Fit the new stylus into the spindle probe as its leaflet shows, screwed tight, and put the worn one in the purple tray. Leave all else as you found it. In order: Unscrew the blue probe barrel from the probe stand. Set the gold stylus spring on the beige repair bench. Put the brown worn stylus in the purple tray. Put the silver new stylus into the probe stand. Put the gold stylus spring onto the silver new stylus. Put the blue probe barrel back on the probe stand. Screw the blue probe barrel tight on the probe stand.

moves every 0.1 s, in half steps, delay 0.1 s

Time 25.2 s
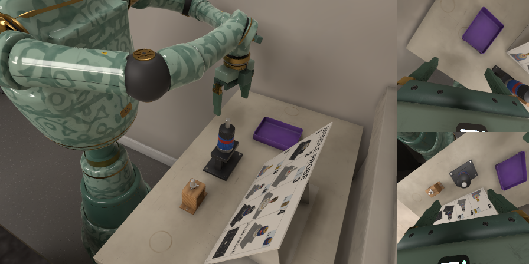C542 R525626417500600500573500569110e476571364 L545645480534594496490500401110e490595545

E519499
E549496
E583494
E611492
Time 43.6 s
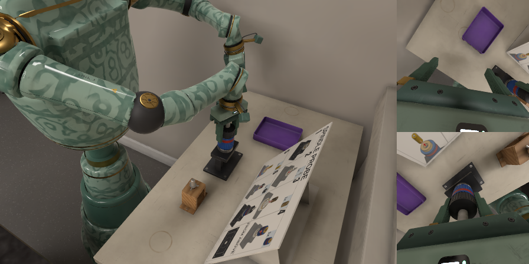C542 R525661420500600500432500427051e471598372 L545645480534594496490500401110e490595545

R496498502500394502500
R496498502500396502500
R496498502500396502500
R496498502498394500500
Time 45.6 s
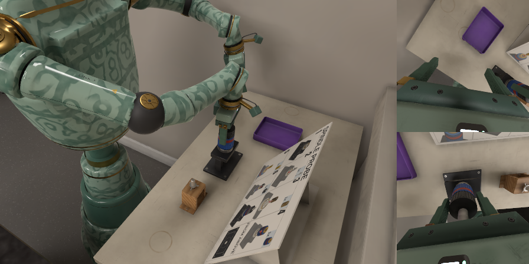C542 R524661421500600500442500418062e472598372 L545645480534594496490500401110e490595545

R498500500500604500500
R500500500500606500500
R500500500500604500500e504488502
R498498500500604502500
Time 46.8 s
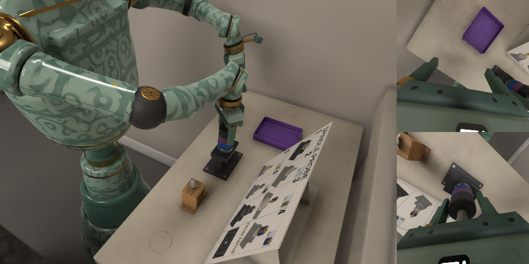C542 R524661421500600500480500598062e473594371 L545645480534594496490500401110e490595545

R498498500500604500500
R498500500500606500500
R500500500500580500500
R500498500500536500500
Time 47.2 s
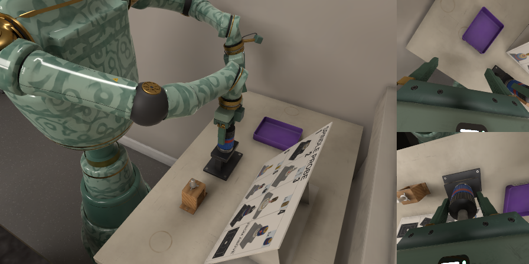C542 R524661421500600500557500582062e474592371 L545645480534594496490500401110e490595545

hold
R498500500500500500500
R498500500500500500479
hold
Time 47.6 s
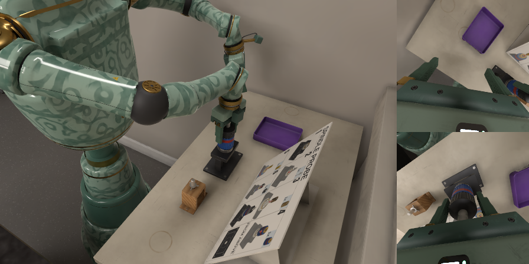C542 R524661421499600500570501572062e474591371 L545645480534594496490500401110e490595545

hold
hold
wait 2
R498498500500458500500
R496496500500414500500
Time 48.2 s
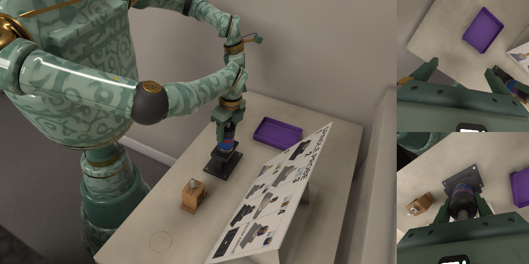C542 R524661421499600500566501575051e474591371 L545645480534594496490500401110e490595545

R496496500500400500500
R496494500500400500500
R498492500500400500500
R498492500500400500500
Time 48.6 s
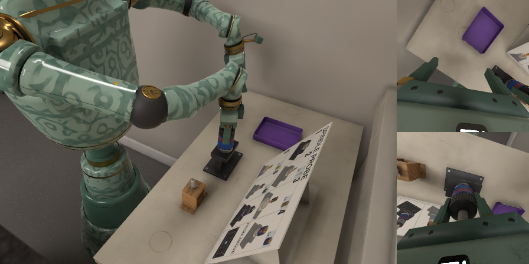C542 R524661421500600500497500600051e473593371 L545645480534594496490500401110e490595545

R498490500500400500500
R498490500500400502500
R498490502500400502500
R498490502500400500500e502496500
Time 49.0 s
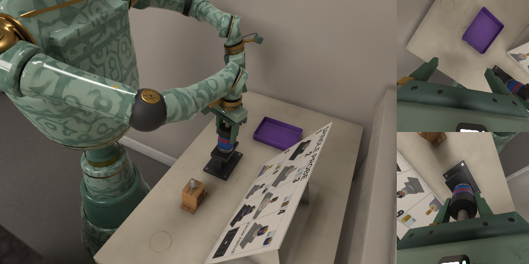C542 R524661420499600499428500569051e472595371 L545645480534594496490500401110e490595545

R498490502502400500500
R498490502502400500500
R498490502500400502500
R498490502500400502500
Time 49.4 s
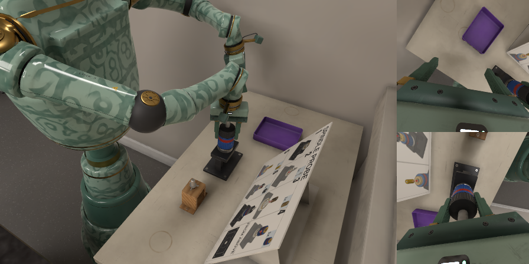C542 R524661420500600500400500499051e472596371 L545645480534594496490500401110e490595545

R498490502500400502500
R498490502500400502500
R498490504500400502500
R498490504500400502500
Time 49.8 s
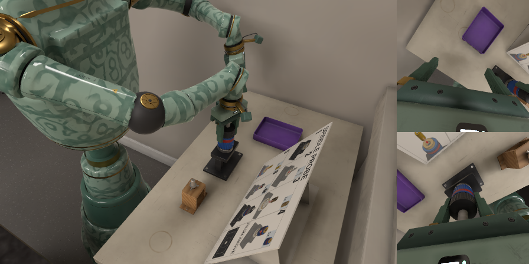C542 R525661420500600500436500423051e471598372 L545645480534594496490500401110e490595545

R496490504500400502500
R496488502500400500500
R496488502500400500500
R496486502500400500500
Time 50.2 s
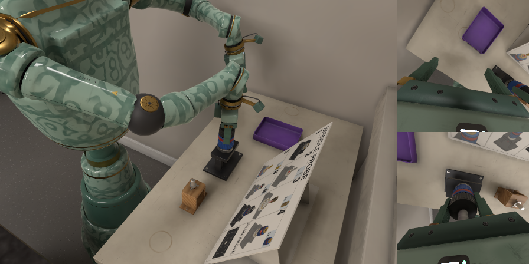C542 R525661421500600500508500400051e471599372 L545645480534594496490500401110e490595545

R496488502500400500500
R498494500500408500500e502498500
R500498500500444500500
R500498500500482500500
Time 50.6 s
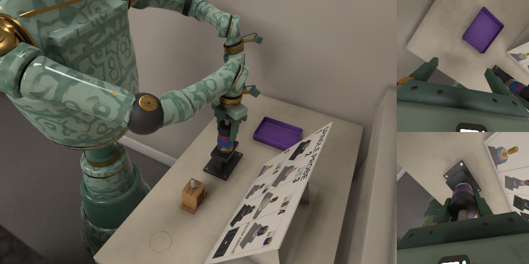C542 R524659421500600500564500423051e471599372 L545645480534594496490500401110e490595545

hold
hold
R498486500
R498476498
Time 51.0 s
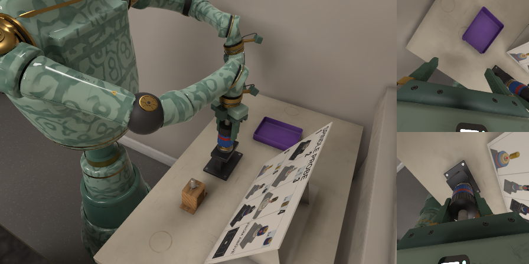C542 R524659421500600500566500425051e471599373 L545645480534594496490500401110e490595545

R500472498
R500470500
R500470500
R498472500
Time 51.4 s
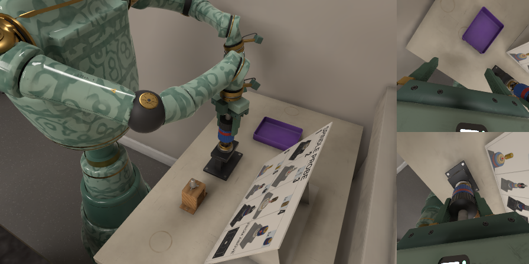C542 R524652421500600500566500425051e472596371 L545645480534594496490500401110e490595545

R498470500
R498472500
R500484500
hold
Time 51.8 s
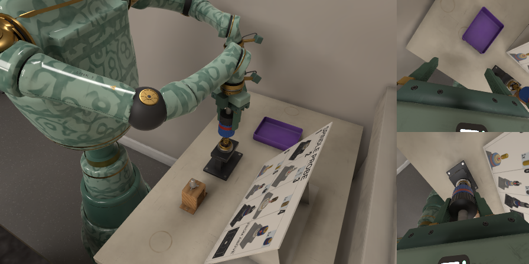C542 R524647421500600500566500425051e473594370 L545645480534594496490500401110e490595545

hold
hold
R484496474498502498500
R470498444498504496500
R460500422498508494500
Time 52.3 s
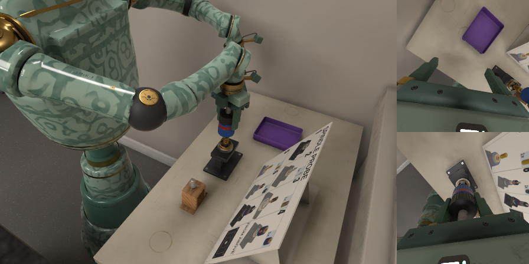C542 R522647417501600499565499424051e471595362 L545645480534594496490500401110e490595545

R454500408498510494500 L496498494500502500492
R450500404498510494500 L488498474500508500500
R448500404496510496500 L478498450500516500484
R450502402496510496500 L468498426500522500500
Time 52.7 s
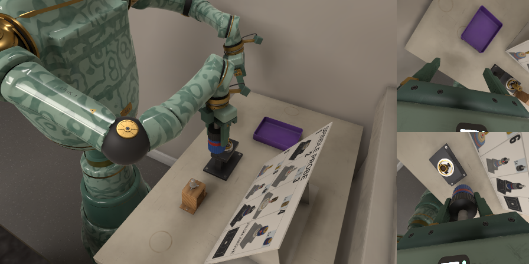C542 R512647398507600498559494420051e462596340 L543645476534594495486500401089e492597542

R450502402498510494500 L462500410500526500487
R450500404498510494500 L460500406502528500500
R450498404496512494500 L458498406500530500488
R450500404496512494500 L460498406500530500500
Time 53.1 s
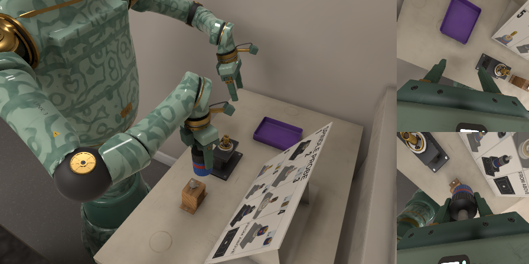C542 R502647376512599495553489416051e447596321 L535645456532594489466500406064e498605530

R450500404498510492500 L460500406500530500486
R450500404498510492500 L460502406498530500500
R450500404496510494500 L460504408498530500491e512530428
R450500404496510494500 L468516424500524500500
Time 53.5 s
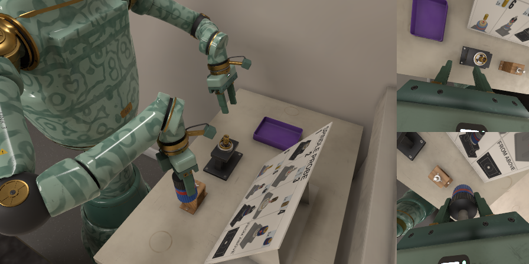C542 R492648358517598492546485412051e432594311 L527645438529594482447500415050e502609518

R454498410498510492500 L476528444500518500497
R460498424498508494500 L486538464498510500500
R470498444498506496500 L492542480
R484498472498504498500 L498526494
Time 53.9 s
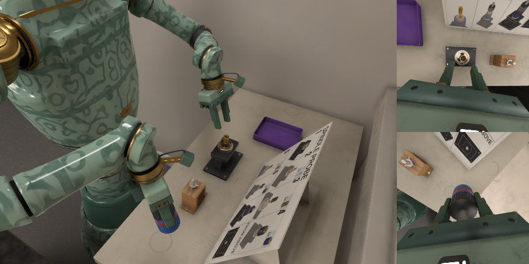C542 R482648338522597489539481410051e411590303 L522651424526594479436501423038e502615506

R496498492
L500500502
hold
hold
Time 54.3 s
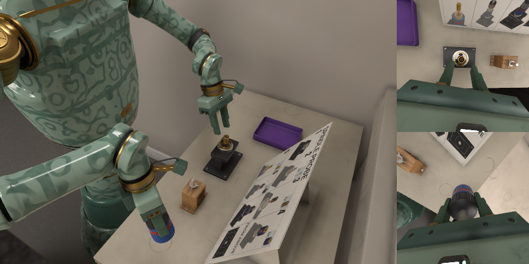C542 R480648334522597488537480409051e407588302 L522655423526594478436500423038e501617506

hold
L500500502
R500498502
hold
hold
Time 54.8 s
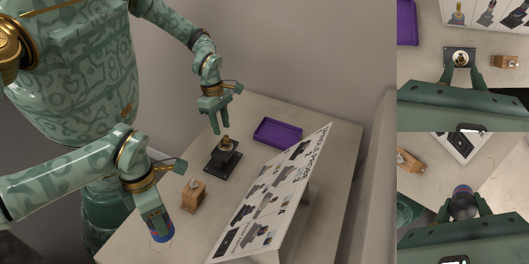C542 R480648334522597488537480409051e408588302 L522655423526594478436500423038e501617506

L508502500
L514508498500500500503
L514512496
L512516496500500500496
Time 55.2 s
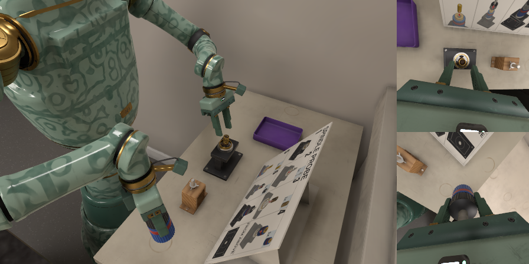C542 R480648334522597488537480409051e408588302 L524657423526594478436500423041e501617505

L508518496
L504518494
L504518496
L504518496
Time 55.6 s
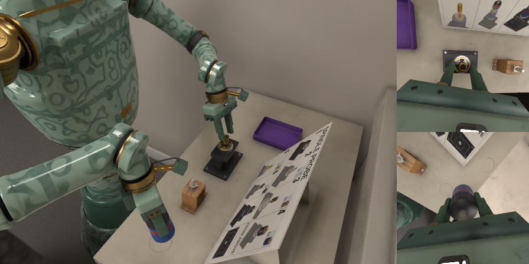C542 R480648334522597488537480409051e408588302 L526660422526594478436500423035e500618504

L504512498
L500502500500500500503
hold
L500498502500500500474
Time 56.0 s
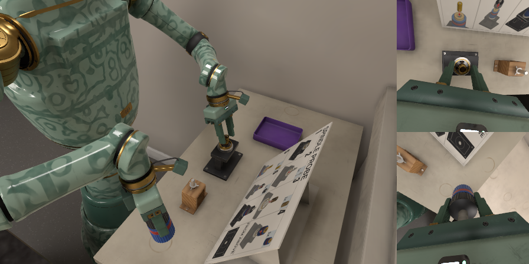C542 R480648334522597488537480409051e408588302 L527662421526594479436500423038e499619504

hold
L500500500
hold
hold
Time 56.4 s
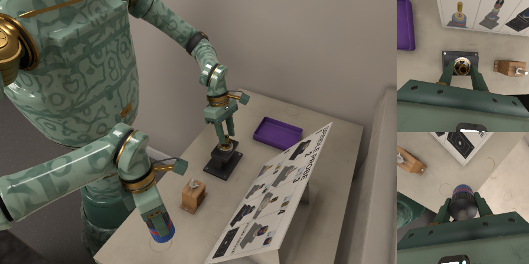C542 R480648334522597488537480409051e408588302 L527662421526594479436500423037e500619504

hold
hold
hold
L498488500
L498476500
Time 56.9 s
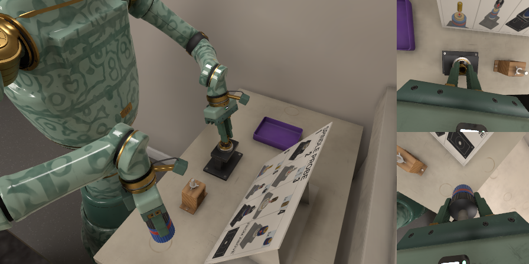C542 R480648334522597488537480409051e408588302 L527662421526594479436500423018e499619504

L500472502
L500474502
L500476500e504496498
L500476500
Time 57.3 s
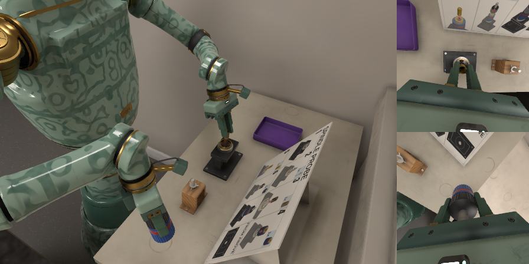C542 R480648334522597488537480409051e408588302 L527657421526594478436500423018e501617504

L498484500
hold
hold
hold
L474498516500502500500
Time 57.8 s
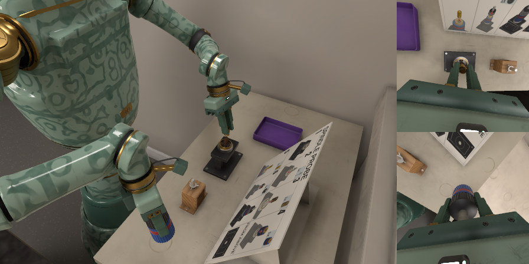C542 R480648334522597488537480409051e408588302 L527654421526594479436500423018e502616503

L444498534500504500500
L424508546500506500500
L420526548500506500500
L438554536
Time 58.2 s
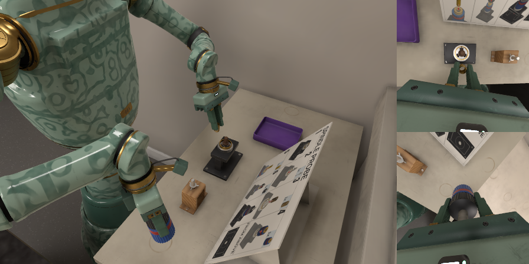C542 R480648334522597488537480409051e408588302 L516654427526594478434500425018e499617511

L460580520
L480592510e456534516
L494592504e462530508
L498582500e474522502
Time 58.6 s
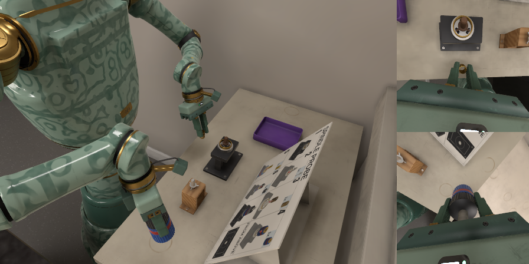C542 R480648334522597488537480409051e408588302 L507670433525594478433500426018e490623517

L500566500e482516498
L500546500e486510498
L498532500e490508498
L498516500
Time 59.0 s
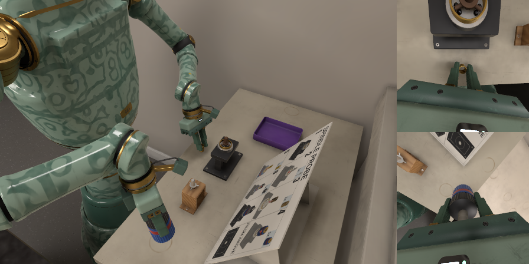C542 R480648334522597488537480409051e408588302 L507687433525594478432500426018e485627517

L500504500
hold
hold
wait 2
L500500500500500500516
